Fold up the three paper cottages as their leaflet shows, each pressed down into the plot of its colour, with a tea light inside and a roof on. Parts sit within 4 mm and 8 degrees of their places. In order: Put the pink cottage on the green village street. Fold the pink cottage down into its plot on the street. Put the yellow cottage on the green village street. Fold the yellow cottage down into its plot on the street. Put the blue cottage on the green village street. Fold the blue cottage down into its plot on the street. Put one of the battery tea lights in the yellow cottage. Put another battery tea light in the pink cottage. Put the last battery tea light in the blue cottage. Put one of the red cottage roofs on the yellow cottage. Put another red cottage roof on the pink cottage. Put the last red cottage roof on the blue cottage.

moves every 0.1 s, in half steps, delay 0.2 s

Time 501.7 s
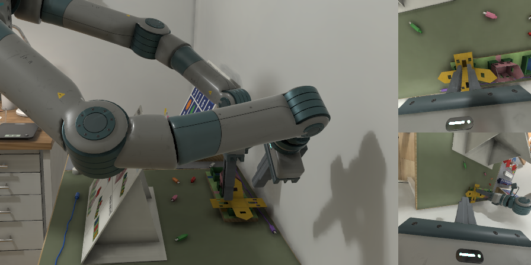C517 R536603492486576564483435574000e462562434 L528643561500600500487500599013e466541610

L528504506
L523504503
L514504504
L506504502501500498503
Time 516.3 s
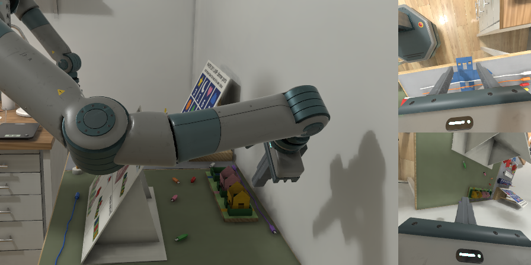C517 R536602493485576564483435574000e463561435 L386646696500600500487500599070e330513706

L498526499
L498528499500504500500
L498526499
L498522499
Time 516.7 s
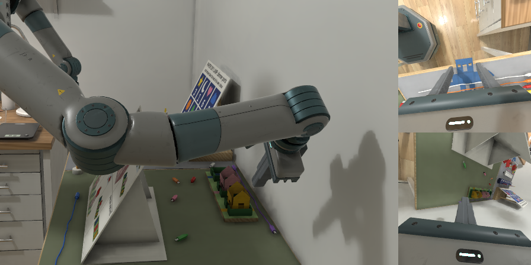C517 R536602493485576564483435574000e463561435 L385649696500600500489500599070e334514707

L498516499
L498512499
hold
hold
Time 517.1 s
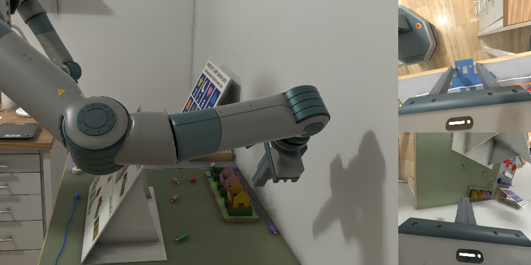C517 R536602493485576564483435574000e463561435 L385654696500600500490500599070e338516708

hold
hold
L500500496500500500497
L500504496500500500494
L500506496
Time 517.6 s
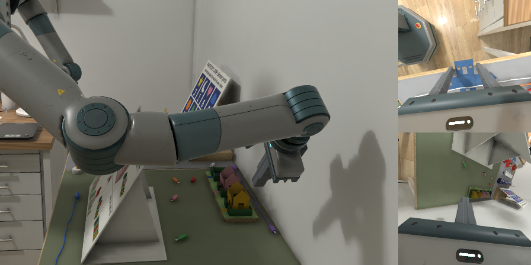C517 R536602493485576564483435574000e463561435 L385654696500600500490500599070e339516708

hold
L499504497
hold
hold
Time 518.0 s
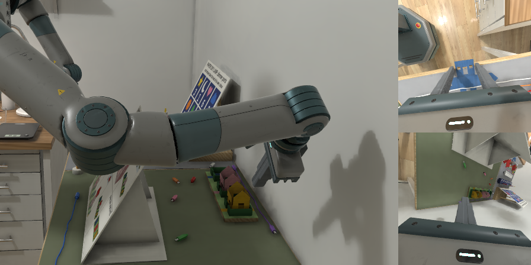C517 R536602493485576564483435574000e463561435 L385655696500600500490500599064e340517709

hold
hold
hold
hold
L499500497
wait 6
L498502499
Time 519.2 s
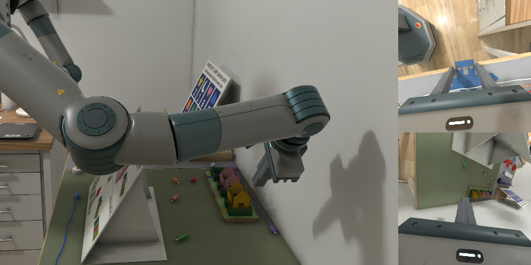C517 R536602493485576564483435574000e463561435 L386656696500600500490500599064e341517709

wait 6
L498502499500500500497
hold
L498502499500500500497
hold
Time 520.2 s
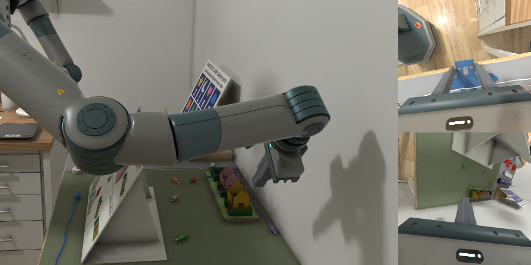C517 R536602493485576564483435574000e463561435 L386656696500600500490500599061e341517709

L499504497500500500497
hold
L500504500500500500497
hold
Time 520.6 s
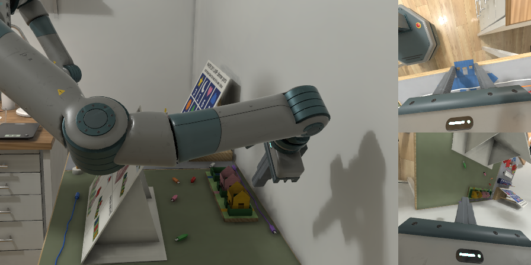C517 R536602493485576564483435574000e463561435 L385656695500600500490500599057e340517709

L498502499500500500497
hold
hold
hold
hold
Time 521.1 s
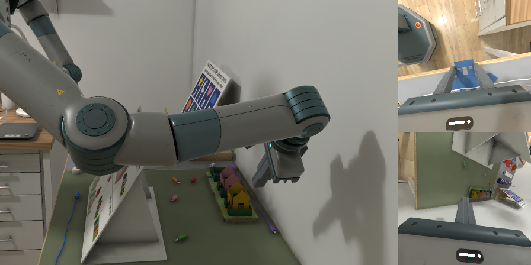C517 R536602493485576564483435574000e463561435 L386656695500600500490500599057e341517709

hold
L496500500
L491498501
L485498500
L479498498
L476496496
L474496495e496490500
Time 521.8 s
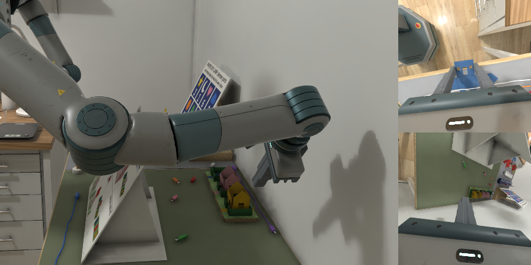C517 R537602493485576564483435574000e463561435 L384656696500600500490500599057e340517709

Re503504508 L474498495
L476498496e496492500
L476498496
L476498496
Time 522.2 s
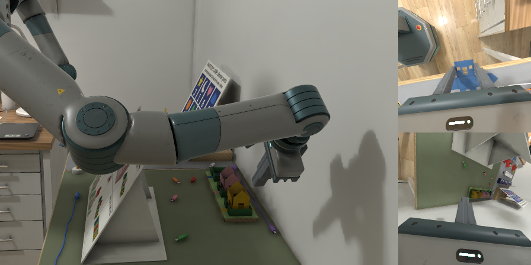C517 R536602493485576564483435574000e463561435 L380656695500600500490500599057e338515708

L474500495
L474500495
L476498496
L476496496
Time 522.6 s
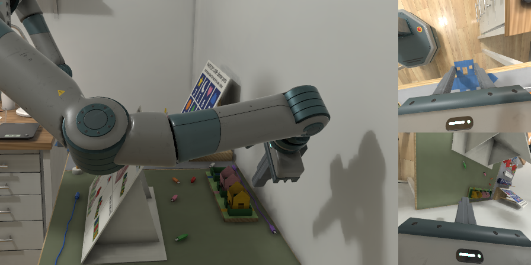C517 R536602493485576564483435574000e463561435 L376656695500600500490500599057e337514708

L474496495
L476496496
L477498497
L484498497
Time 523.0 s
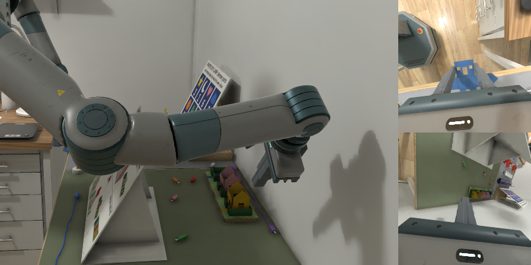C517 R536602493485576564483435574000e463561435 L373656694500600500490500599057e335513707

Re504498502 L488498497e506496502
hold
hold
hold
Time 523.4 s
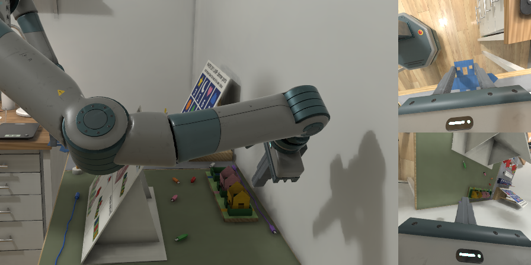C517 R536602493485576564483435574000e463561435 L370655694500600500490500599057e334512707

hold
hold
L498490499
L498478499
L497458497
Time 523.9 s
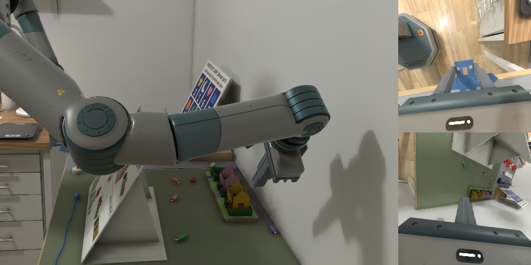C517 R536602493485576564483435574000e463561435 L370655694500600500490500599057e334512707

L497442497
L502422494
L508408492
L517400486
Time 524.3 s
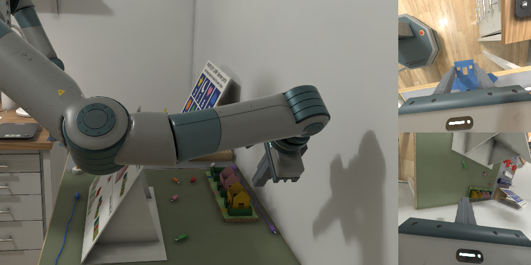C517 R536602493485576564483435574000e463561435 L370649694500600500490500599057e330508706

L524402480
L537414475500498500500e470474483
L550430469500494500500
L565454460498490499500
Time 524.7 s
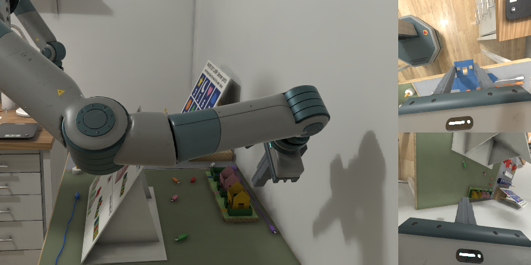C517 R536602493485576564483435574000e463561435 L373633692500600500490500599057e322499702

L576472454498486499500
L583486449500484500500
L588492446500484500500
L590494443500482500500
